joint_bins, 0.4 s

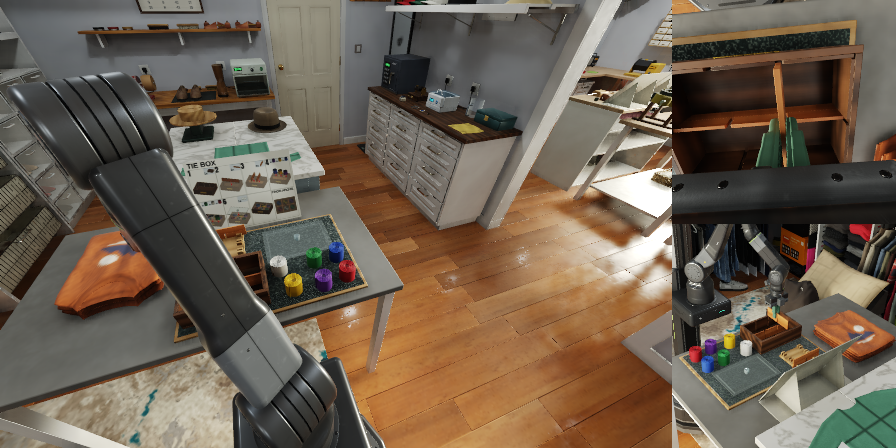R joints -31 38 95 0 47 32, 481 181 122, 0 0 -100, 1 100 0, 5. Torso joints 472. Base. Camera -88 -27 728, 72 -25 -64, -33 -94 0

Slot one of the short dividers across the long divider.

127 129 129 128 126 129 0 128 128 128 128
